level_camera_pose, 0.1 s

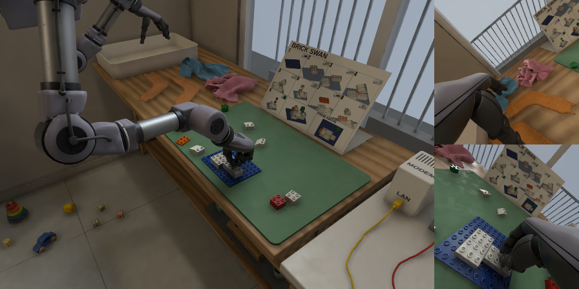R 50 579 685, 0 100 1, 82 0 58, 1, tips 15 40 124, 21 55 125, 5 56 125, -11 40 66, -27 38 59. L -269 369 1258, 0 100 0, -82 0 -58, 96, tips 15 12 123, 26 -105 124, 5 -106 125, -16 -106 122, -40 -102 103. Base. Camera 631, -1 60 80, 100 1 0
R513645421500600501582500558001t500500500i500500500m500500500r500500500l500500500 L433592564500600500418500442096t500500500i500500500m500500500r500500500l500500500 B500500500

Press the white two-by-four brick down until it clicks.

R512646421500600501582500558002t500499500 L433592565
